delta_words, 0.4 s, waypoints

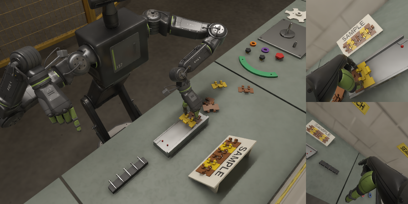R -293 664 519, 0 100 0, 70 0 -72, 72, tips 15 -12 123, 15 106 124, 6 44 75, -10 40 66, -21 39 60. L 155 993 778, 0 100 0, -70 0 71, 22, tips 15 -21 124, 16 -71 125, 7 -45 63, -10 -43 56, -22 -42 51. Base. Camera 1066, -2 75 66, 100 3 0

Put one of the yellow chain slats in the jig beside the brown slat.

R close 1t500500500i500500500m500500500r500500500l500500500 L right 2 down 12 near 2 ccw 1 tipright 1 close 15t501485496i502515496m500501501r500500500l500500500 B500500500
